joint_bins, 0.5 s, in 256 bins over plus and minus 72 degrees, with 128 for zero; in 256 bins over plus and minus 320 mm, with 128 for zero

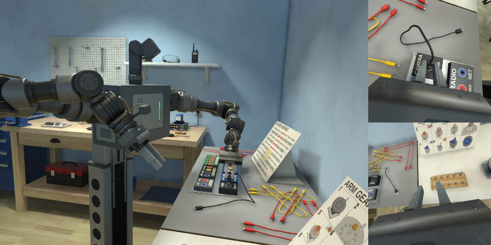R joints 138 80 -121 137 -58 -7 -57, 472 -365 279, 64 30 -71, 42 -91 0, 32. L joints 75 54 -94 120 -37 -8 -103, 481 164 73, 23 -63 -74, -94 -35 1, 17. Torso joints 730. Base. Camera 896 -925 513, -52 84 -16, 85 53 3

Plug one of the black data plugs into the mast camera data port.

128 128 128 128 128 128 128 75 126 128 127 127 129 127 125 0 128 128 128 128
